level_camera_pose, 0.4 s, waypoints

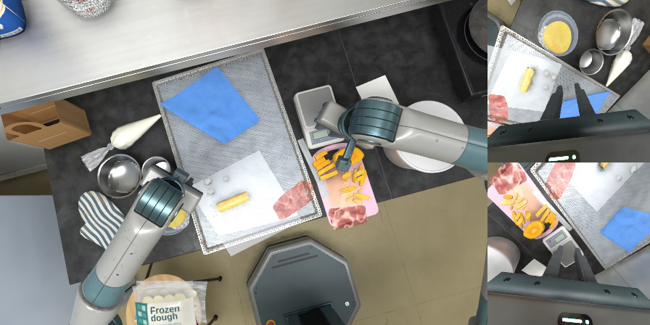R 210 754 169, -5 98 17, -88 -13 46, 30. L -172 793 41, -5 98 21, -84 -16 51, 30. Camera 965, -1 99 11, 100 1 0
R552688292495598517412487546030 L457698260495598521416484551030

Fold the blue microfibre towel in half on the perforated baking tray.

R537699297488592536479462590030 L464705292492588547495452588030
